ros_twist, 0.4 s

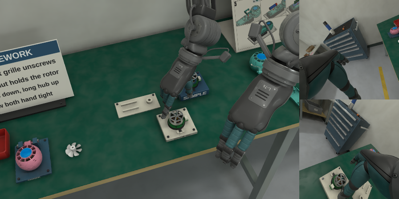R 362 -249 101, 2 -1 -100, 100 -4 2, 67, tips 15 -9 124, 15 102 125, 7 44 73, -10 40 65. L 460 -8 292, 0 0 -100, -100 0 0, 96, tips 15 12 123, 21 -106 124, 4 -106 125, -13 -107 122. Base. Camera 820 129 829, -44 -47 -76, -69 72 -5

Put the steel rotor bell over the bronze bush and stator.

right_twist: {linear: {x: -0.081, y: 0.055, z: 0.142}, angular: {x: 0.00, y: 0.00, z: 0.00}}
right_gripper: {position: 0.066}
right_thumb: {thumb_x: 0.000, thumb_y: 0.000, thumb_z: 0.000}
right_index: {index_x: 0.000, index_y: 0.000, index_z: 0.000}
right_middle: {middle_x: 0.000, middle_y: -0.002, middle_z: 0.003}
right_ring: {ring_x: 0.000, ring_y: 0.000, ring_z: 0.000}
left_twist: {linear: {x: 0.000, y: 0.000, z: 0.000}, angular: {x: 0.00, y: 0.00, z: 0.00}}
left_gripper: {position: 0.096}
left_thumb: {thumb_x: 0.000, thumb_y: 0.000, thumb_z: 0.000}
left_index: {index_x: 0.000, index_y: 0.000, index_z: 0.000}
left_middle: {middle_x: 0.000, middle_y: 0.000, middle_z: 0.000}
left_ring: {ring_x: 0.000, ring_y: 0.000, ring_z: 0.000}
cmd_vel: {linear: {x: 0.000, y: 0.000}, angular: {z: 0.000}}
